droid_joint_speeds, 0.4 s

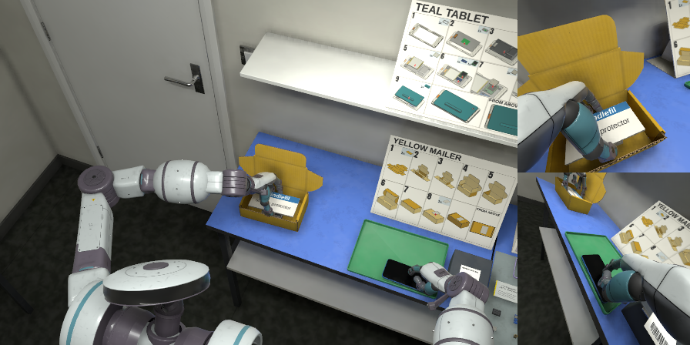R joints 70 101 -46 98 125 -49 -48, 598 -639 837, 0 0 -100, 82 57 0, 0, tips 44 96 117, 40 136 149, 7 50 80. L joints 122 33 -87 109 56 -68 87, 764 -72 863, -4 -32 -95, -100 3 4, 52, tips 23 -11 153, 21 -110 155, 8 -56 78. Torso joints 279. Base. Camera -277 -493 2487, 56 25 -79, 34 -94 -6

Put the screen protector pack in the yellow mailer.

[0.00, 0.00, 0.00, 0.00, 0.00, 0.00, 0.00, 1.00, 0.000, 0.000, 0.000, 0.000, 0.000, 0.000, 0.000, 0.000, 0.000, 0.00, 0.00, 0.00, 0.00, 0.00, 0.00, 0.00, 0.54, 0.002, 0.007, 0.000, 0.000, -0.009, 0.000, 0.000, 0.000, 0.000, 0.000, 0.000, 0.000, 0.000]
